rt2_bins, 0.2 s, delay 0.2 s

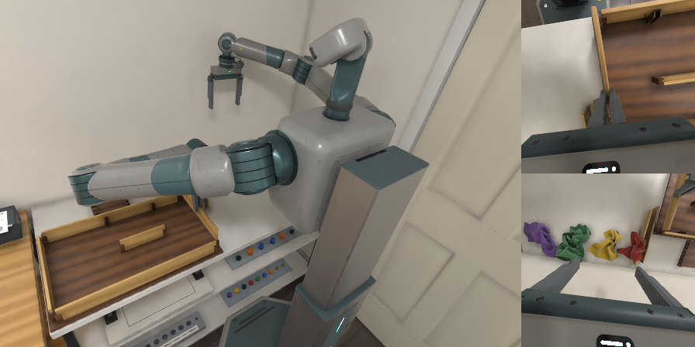R 718 -81 371, 0 0 -100, 0 100 0, 128. L 432 192 84, 0 0 -100, -1 100 0, 7. Base. Camera -352 576 855, 63 -55 -56, -59 -80 12

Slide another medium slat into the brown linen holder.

0 128 128 128 128 128 128 0 128 128 125 128 128 128 248 128 128 128
